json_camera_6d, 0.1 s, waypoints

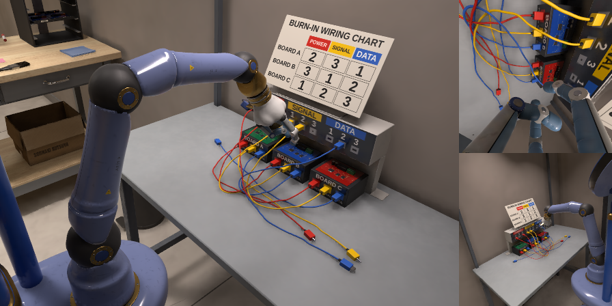R 156 -38 1028, 50 66 56, 84 -52 -13, 33, tips 0 28 103, 20 12 146, -20 12 146. Base. Camera 1569, 3 -85 -53
{"arm": {"position": [0.156, -0.038, 1.028], "rotation": [-0.211, -0.535, 0.818, 0.842, -0.524, -0.125], "gripper": 0.033, "thumb": [0.000, 0.028, 0.103], "index": [0.020, 0.012, 0.146], "middle": [-0.020, 0.012, 0.146]}, "base": [0.000, 0.000, 0.000]}

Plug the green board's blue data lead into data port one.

{"arm": {"position": [0.186, 0.009, 0.979], "rotation": [0.014, -0.532, 0.847, 0.860, -0.425, -0.281], "gripper": 0.033, "thumb": [0.000, 0.029, 0.102], "index": [0.020, 0.012, 0.146], "middle": [-0.020, 0.012, 0.147]}, "base": [0.000, 0.001, 0.000]}
